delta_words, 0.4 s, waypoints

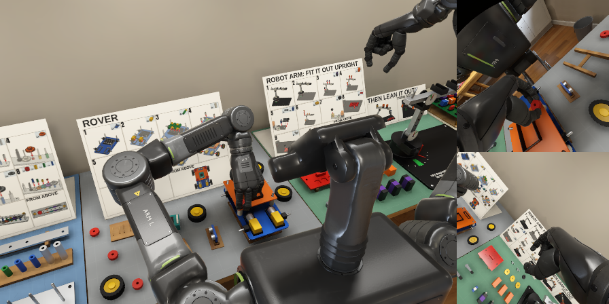R 387 348 768, 0 100 0, -67 -1 74, 17, tips 15 24 124, 15 69 126, 6 44 74, -10 40 66, -21 40 59. L 35 654 573, 1 100 0, -23 0 97, 17, tips 16 -29 124, 24 -60 126, 7 -62 125, -10 -42 56, -21 -42 51. Base. Camera 758, 0 64 77, 100 0 0

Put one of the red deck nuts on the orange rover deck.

R right 0 tipaway 0 open 1t500500501i500499500m500500500r500500500l500500501 L right 0 cw 6 close 14t499491498i499506499m500504498r499500500l501501501 B500500500
